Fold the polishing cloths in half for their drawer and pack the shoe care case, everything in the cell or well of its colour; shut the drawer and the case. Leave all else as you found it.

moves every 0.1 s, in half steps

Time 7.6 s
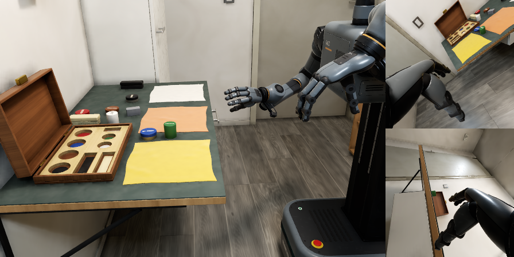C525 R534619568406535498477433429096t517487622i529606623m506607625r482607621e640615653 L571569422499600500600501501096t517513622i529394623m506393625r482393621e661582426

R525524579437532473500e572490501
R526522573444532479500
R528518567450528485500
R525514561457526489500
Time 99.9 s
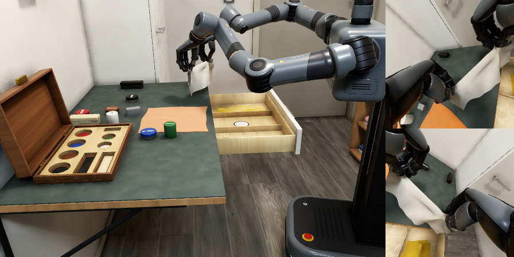C525 R513587636500600501406499535000t516543621i524557624m506556624r487552621e618540671 L492587600499600500577501436000t517459621i524444624m506445624r487451621e550574510

R526498488500512500500 L508498492501512498500
R519498493498508499500 L505498495500508500500
R514500495499506498500 L503498497
R507500498501502498500 L501498498500502500500
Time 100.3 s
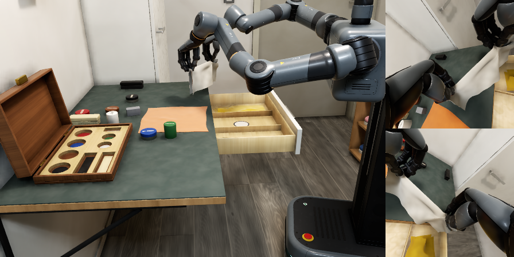C525 R517586634500600501409500541000t516543621i524557624m506556624r487552621e620540671 L494586600499600501572501431000t517459621i524444624m506445624r487451621e550574509

hold
hold
hold
hold
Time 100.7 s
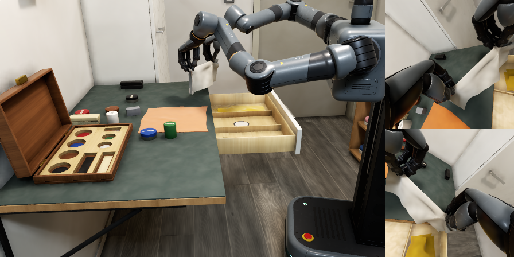C525 R518586634500600501409500542000t516543621i524557624m506556624r487552621e620540671 L494586599499600501571501430000t517459621i524444624m506445624r487451621e550574509

hold
hold
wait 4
R498500499 L499500498 B500500499
L497500495 B500500497
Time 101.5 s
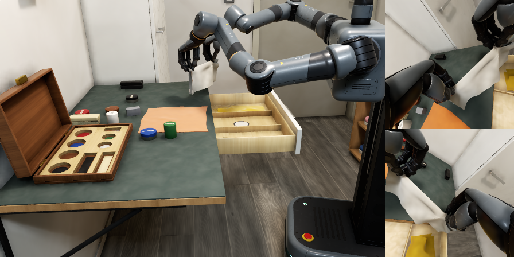C525 R517586634501600501409500542000t516543621i524557624m506556624r487552621e619540671 L494586599499600501571501430000t517459621i524444624m506445624r487451621e550574509

R499500498 L498500493 B500500495
R497500495500498500500 L498500493500498500500 B500500492
R496500493 L495500488 B500500490
R493500488500498500500 L494500484500496500500 B500500488
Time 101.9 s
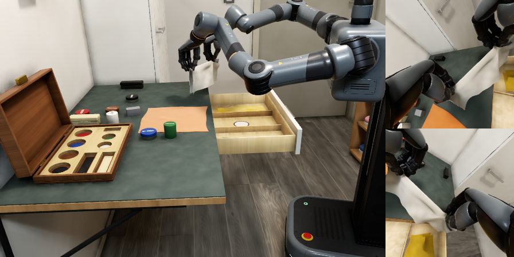C525 R519586636501600501410500543000t516543621i524557624m506556624r487552621e621540671 L494586601499600501570501429000t517459621i524444624m506445624r487451621e549575510

R490500483500496500500 L493500480 B500500487
R487498480500494500500 L491500473500496500500 B500500485
R484498475500494500500e484496492 L490498468498494499500 B500500483
R482500473500494500500e478494488 L488500466498494499500 B500500481
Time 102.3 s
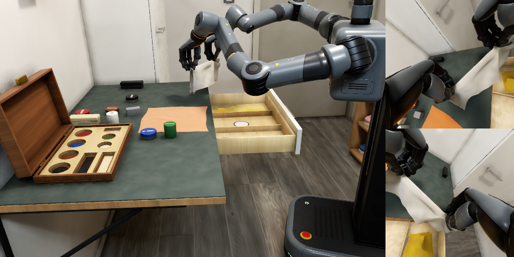C525 R520586637501600501410500544000t516543621i524557624m506556624r487552621e623540671 L495586603499600500570501428000t517459621i524444624m506445624r487451621e547576511

R481500470500494500500 L487500461500494500500 B500500480
R478500467500492500500 L486500459500492500500 B500500479
R477498463500492500500 L483498454500492500500e497500464 B500500479
R475500460500492500500 L484500452500492500500 B500500478
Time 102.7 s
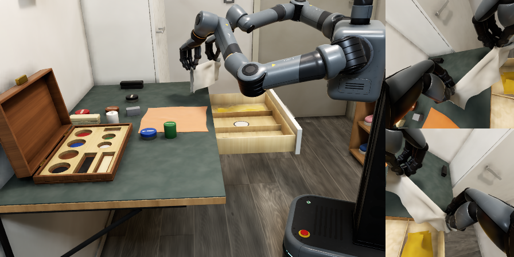C525 R521586638501600501411501545000t516543621i524557624m506556624r487552621e624540670 L496586605499600501569501428000t517459621i524444624m506445624r487451621e545577511

R473500460501490502500 L484500450500490500500 B500500477
R473500460501490502500 L482500450498490499500 B500500476
R473498460500492500500 L482500450498492499500 B500500477
R472500457500490500500 L481500447500492500500 B500500477
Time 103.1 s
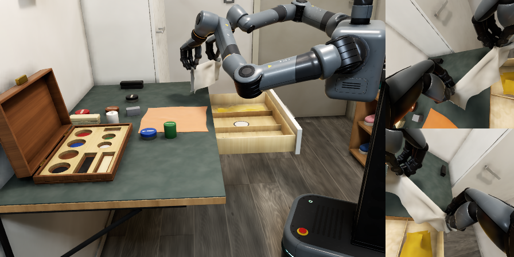C525 R521586639501600501411500545000t516543621i524557624m506556624r487552621e626541669 L496586606499600501569501427000t517459621i524444624m506445624r487451621e542578512

R471500455500490500500e466498481 L479500445500490500500 B500500477
R471498455500490500500e466494479 L481500447500490500500 B500500478
R472498457500490500500 L483500448498490499500 B500500479
R473500460499492502500 L483500448498492499500 B500500480
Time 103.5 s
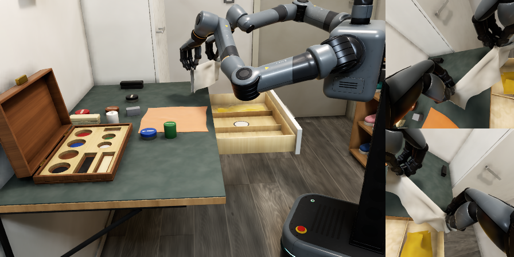C525 R521586639501600501411501545000t516543621i524557624m506556624r487552621e626540667 L496586605499600500569501428000t517459621i524444624m506445624r487451621e540580511

R473500460499492502500 L484500452500492500500 B500500481
R475500462500492500500 L483500454500492500500 B500500483
R478500465500492500500 L485498457500492500500 B500500484
R480498468500492500500 L486500459500492500500 B500500486
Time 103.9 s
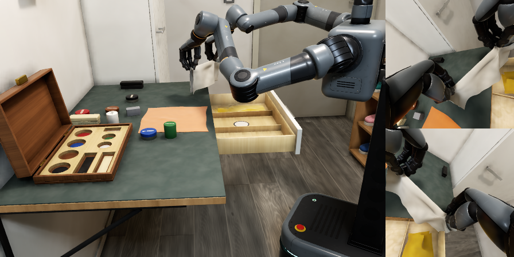C525 R520587637501600501410501544000t516543621i524557624m506556624r487552621e627541664 L495586604499600501570501428000t517459621i524444624m506445624r487451621e538581510

R481498470500492500500 L489500464498494499500 B500500488
R482498475 L488500468498494499500 B500500490
R485500477502496501500 L489500472500496500500 B500500492
R489500480502494501500 L492500475500496500500 B500500494
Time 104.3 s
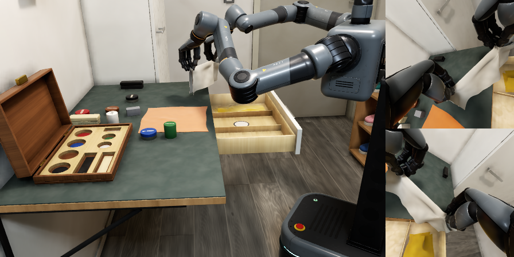C525 R519586636501600501410500543000t516543621i524557624m506556624r487552621e626542662 L494586602499600501570501429000t517459621i524444624m506445624r487451621e537581509

R490500485e492494492 L495500480
R492500490499498502500 L496500484500498500500
R494500492499498502500 L495500488500498500500
R495500495500498500500 L496500493
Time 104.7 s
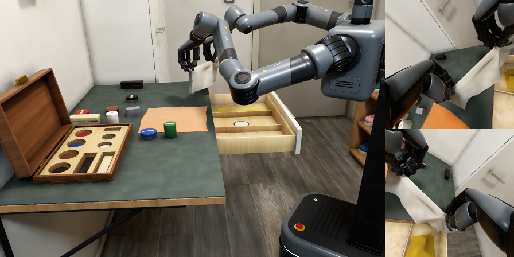C525 R518586634500600501409500542000t516543621i524557624m506556624r487552621e625541661 L494586599499600501572501430000t517459621i524444624m506445624r487451621e538582507

R499498498 L497500495
hold
hold
hold
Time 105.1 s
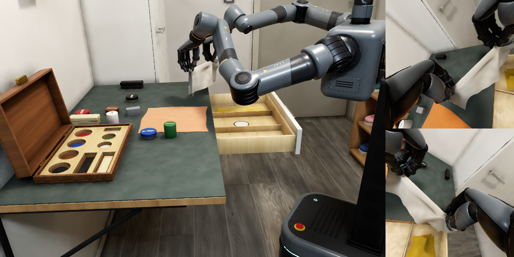C525 R517586633500600501409500542000t516543621i524557624m506556624r487552621e624541661 L493586599499600501572501430000t517459621i524444624m506445624r487451621e538582506

R500500500
L500500500
R502500499
R510500494500504500500 L505500497500504500500
R518502486500508500500 L510500494500508500500
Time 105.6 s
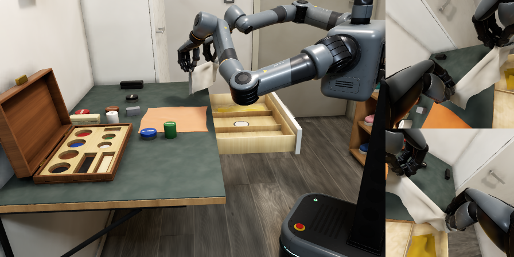C525 R518586632501600501410500543000t516543621i524557624m506556624r487552621e624541661 L494587599499600500571501429000t517459621i524444624m506445624r487451621e538582506

R528500474500514500500 L515500490500512500500
R536500466500518500500 L523502485500518500500
R544500458500520500500 L527502482500520500500
R548502453501522498500 L529502483500522500500
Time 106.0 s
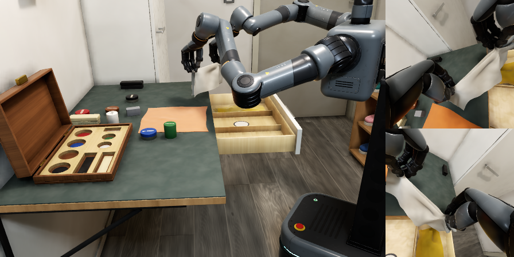C525 R526587625500600501416500554000t516543621i524557624m506556624r487552621e626540661 L498587595499600500562501422000t517459621i524444624m506445624r487451621e539583501

R550502453501524498500e498484493 L529502483500524500500
R550502453500524500500e496482491 L527502482501524498500
R548502453500524500500 L527502482501522498500
R548506451501524498500 L527502484500522500500
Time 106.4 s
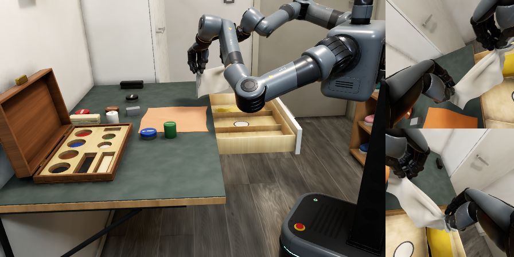C525 R537587615500600501427499569000t516543621i524557624m506556624r487552621e625537660 L505587592499600501547501412000t517459621i524444624m506445624r487451621e541585496

R548504453501522498500 L527502482498522499500
R546504452499522498500 L527502482498522499500
R548502453499524498500e481488478 L527502482500524500500
R548500453501524498500e483468471 L527502482501524498500
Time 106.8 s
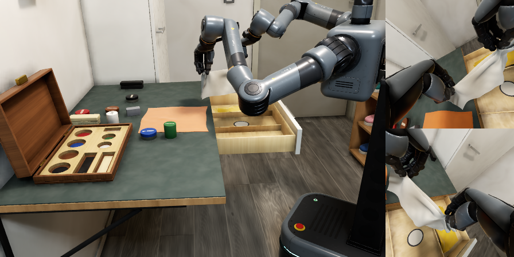C525 R548588605501600500441500581000t516543621i524557624m506556624r487552621e621535656 L511588588499600501531501405000t517459621i524444624m506445624r487451621e543586492

R546502452501524498500e485452463 L527502482501522498500
R544506450501522498500e487442455 L528504481500522500500
R544510450501522498500e487442447 L528508479500522500500
R543516447500522500500e483456446 L529516477498522499500
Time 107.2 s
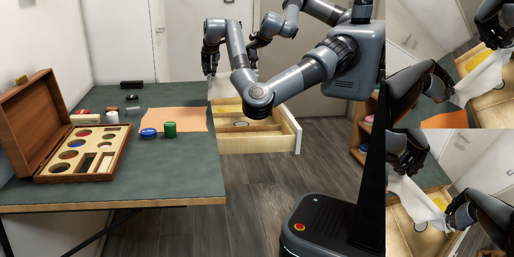C525 R558589594501600501456500590000t516543621i524557624m506556624r487552621e618524646 L517589584499600501514502401000t517459621i524444624m506445624r487451621e545587487

R537524446500520500500e480464443 L529526470498522499500
R533530447499518498500e476478444 L526534465500522500500
R528534449499516498500e474496452 L526540464500520500500
R524538450501512498500e475494446 L526544464501518498500
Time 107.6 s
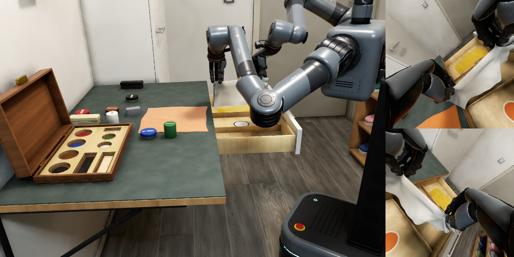C525 R565596583501600500470500595000t516543621i524557624m506556624r487552621e613519634 L524596577499600501497501400000t517459621i524444624m506445624r487451621e551591480

R524540450500512500500e477490438 L523550467499516498500
R524542450500512500500e476502444 L521554468498514499500
R522548456500512500500 L517558474500510500500
R518552463498510499500 L513560481500508500500
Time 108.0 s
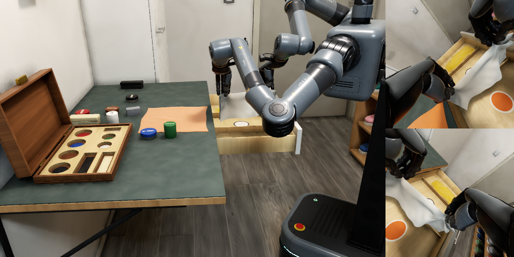C525 R570606572501600501479499598000t516543621i524557624m506556624r487552621e608520622 L529608570500600501487501401000t517459621i524444624m506445624r487451621e559596473

R512558476498506499500 L507562489
R509564488 L505562497498502499500
R505566497 L502562507
R504564509498500499500 L499558520498500501500
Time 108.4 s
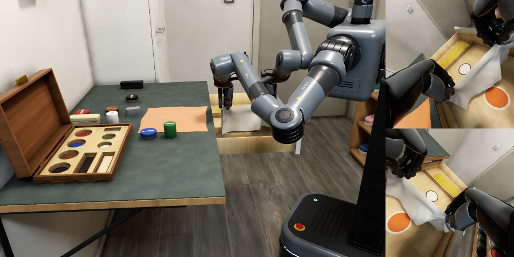C525 R572620569501600500482500598000t516543621i524557624m506556624r487552621e603527616 L530622569500600501484501401000t517459621i524444624m506445624r487451621e564600471

R501550533494500500500 L498546539496500501500
R500536554492500500500 L498530555492500500500
R501528565490500499500 L500522564491500502500
R500524568490500499500 L500520564491500502500
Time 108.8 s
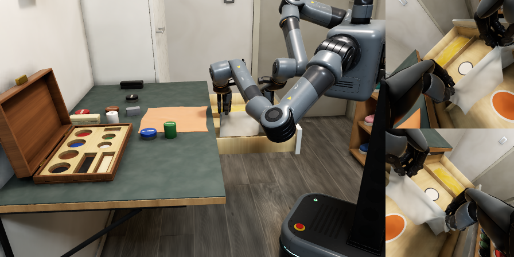C525 R572629578502600495482505598000t516543621i524557624m506556624r487552621e604530625 L530630580500600495484495401000t517459621i524444624m506445624r487451621e558602480

R500522568491498502500 L500520562492500500500
R501524566489498501500 L499522560492500500500
R503526565490500499500 L500524556491500502500
R505524559492500500500 L503522550493500502500
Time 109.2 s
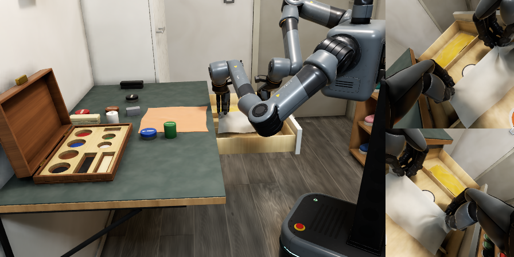C525 R572634592501599488482512598000t516543621i524557624m506556624r487552621e609531638 L530635593500599488484488402000t517459621i524444624m506445624r487451621e552604494

R502520546494500500500 L501516542496500501500
R501516533494500500500 L500512531496500501500
R500512523 L499510518
R500506515498498499500 L499506510498500499500
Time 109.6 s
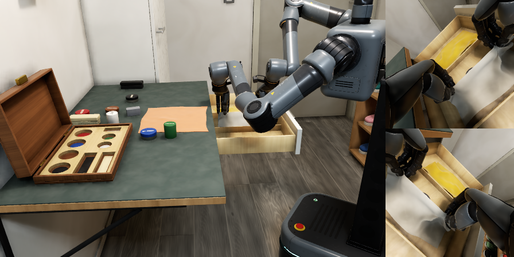C525 R572638600501599483482517597000t516543621i524557624m506556624r487552621e613532644 L530639600500599484484484403000t517459621i524444624m506445624r487451621e550604502

R502502509 L500502506
hold
L500500500
hold
R500502500
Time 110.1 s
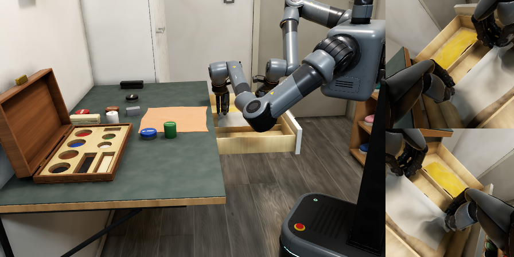C525 R572639601501599483482517597000t516543621i524557624m506556624r487552621e613532645 L530639601500599483484484403000t517459621i524444624m506445624r487451621e550604503

R500508506496500499500 L498506506498500501500
R501516511494500500500 L499516512496500501500
R502522517494500500500e507506512 L500522516494500500500
R503524521492500500500 L499524518492500500500
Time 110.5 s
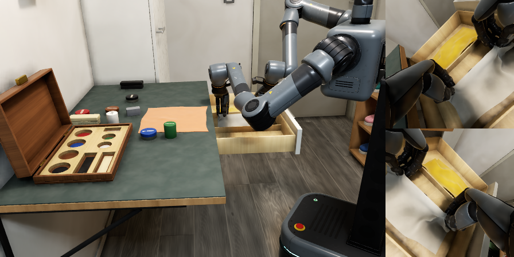C525 R572643604502598479482521596000t516543621i524557624m506556624r487552621e614534647 L530643603500598480484480403000t517459621i524444624m506445624r487451621e550605506

R503522519492500500500 L499524518492500500500
R504520518494500500500 L497520518494500500500
R501514513 L499514512
R500510506498500499500 L498508506498500501500
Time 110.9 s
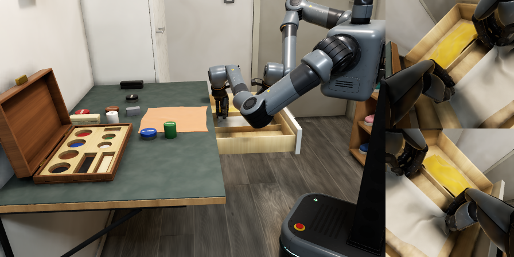C525 R572646607502597475482525595000t516543621i524557624m506556624r487552621e616536651 L530647606500597475484476404000t517459621i524444624m506445624r487451621e549605511

hold
hold
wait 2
Rt503515493i499488495m500495498r500502500 Lt502484493i499512495m500505497r500498501
Rt502501499i500498498m500502500r499508501 Lt501497498i500502498m500497499r499492501
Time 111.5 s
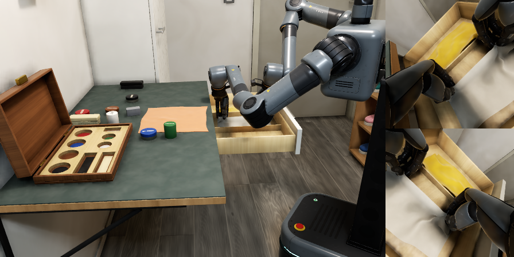C525 R572647607502597474482526595000t516543621i524557624m506556624r487552621e616536651 L530647606500597475484475404000t517459621i524444624m506445624r487450621e549605512

Rt501487502i501508500m500510501r499509500 Lt500511502i501491500m500489500r499488500
Rt500482503i501510501m500512501r499513500 Lt499515503i501488501m500488501r499485500
Rt500481503i501511501m500511501r499510500 Lt499517503i501487501m500489501
Rt500490501i500505500m500505500 Lt499509501i501494500r499492500
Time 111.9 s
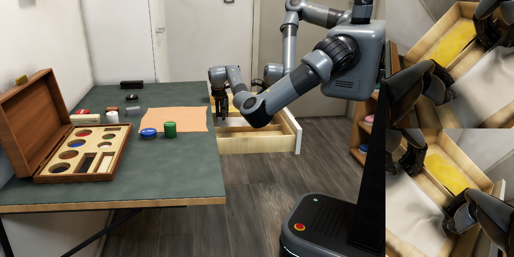C525 R572647607502597474482526595022t517528623i525567625m506567625r486565621e616536651 L530647606500597475484475404022t517472624i525434625m506434624r486435621e549605512

Rt500497500m500501500 Lt500503500i500498500m500498500
hold
hold
hold
R500496506 L501496504
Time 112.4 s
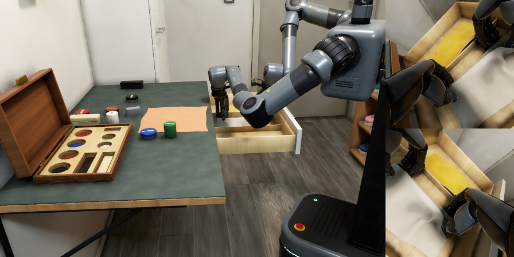C525 R572647607502597474482526595027t517525623i525568624m506568625r486568621e616536651 L530647606500597475484475404027t517475624i525431625m506432624r486432621e549605512

R499492512 L501490511502500499500
R499488518504500501500 L501486519504500499500
R502484525506500502500 L500482525506500500500
R502476525508500500500m500502500 L500474525508500500500
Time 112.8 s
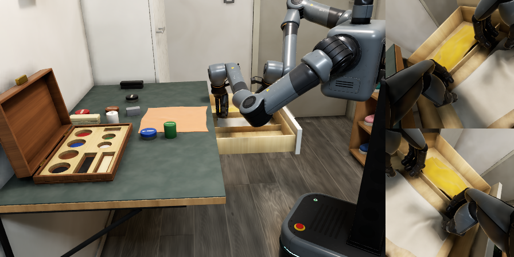C525 R572644610501597477481523596025t517525623i525568624m506565624r486568621e618534653 L530644610500598478484478404026t517475624i525431625m506434624r486432621e549604514

R500466523511500499500 L500468523510500501500
R501460513510498501500e508468492 L501462511510498501500
R499458504508498500500e509466490 L502456501510498501500
R499458502508498500500 L499456496508498500500
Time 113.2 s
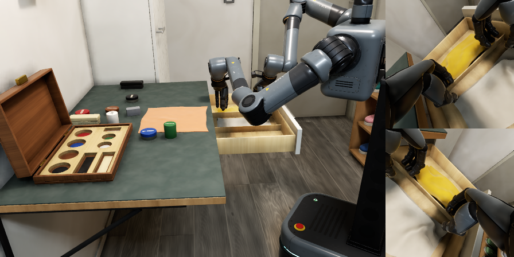C525 R572636614501599484481516597027t517525623i525568624m506568624r486568621e621528652 L530636613500599485485486402027t517475624i525431625m506432624r486432621e548604514

R499458502508498500500 L499456498508498500500
R499460502508498500500 L500458500508498500500
R502464501508498500500 L500462500506498500500
R502470501506498500500 L501468498506498500500
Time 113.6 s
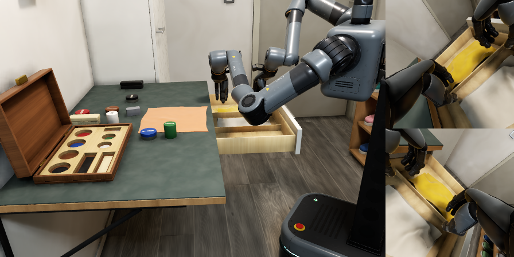C525 R572627615501599490479510597027t517525623i525568624m506568624r486568621e623522650 L530627613500600491486491401027t517475624i525431625m506432624r486432621e547602512

R500474500504498499500 L501476498
R500484500504500499500 L500486500502500501500
R500490500 L499490502502500501500
hold
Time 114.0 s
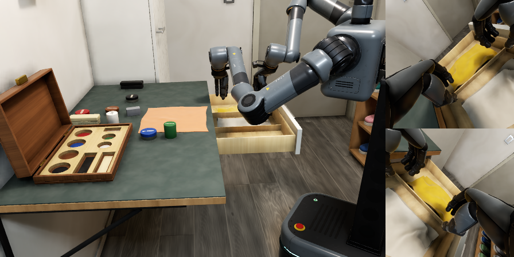C525 R572623615502600493479507597027t517525623i525568624m506568624r486568621e624520650 L530623613500600494487494401027t517475624i525431625m506432624r486432621e547602512

L500498500
hold
hold
R495488505502496501500t500497500i500503500m500503500r500504500 L496488499502496501500t500502500i500498500m500497500r500497500
R490474508504490501500t500494500i501507500m500507500r499507500 L492472498504490501500t500507500i501494500m500493500r499493500
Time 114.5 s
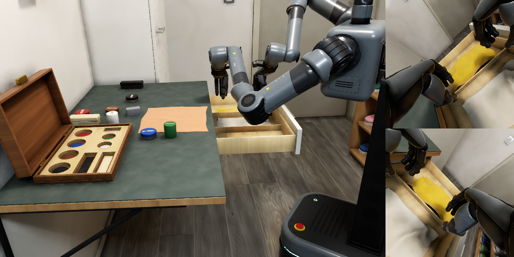C525 R571622615502600493478507597028t517525623i525568624m506569624r485569621e625519650 L529622613500600494488494401027t517475624i526431625m506431624r485431621e547602511

R486458513506484502500t500494500e523472500 L491456495506484500500
R484446521506480500500e532468502 L489444493508480500500
R474446528506476500500e537474510 L483446493506476502500i500498500
R464454536506474502500 L478456496504472501500
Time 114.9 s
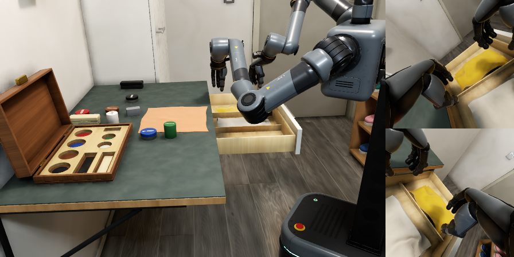C525 R567611620502600498463502593040t517519623i526575624m506575624r485575621e631513651 L526611612500600499503499400040t517481624i526425625m506425624r485425621e546600510

R456464540504472501500 L477468500504470501500
R454476542502470501500 L476476504502470501500
R454482540501470502500 L476482506500472500500
R454484540499470502500e521504516 L476486506500472500500
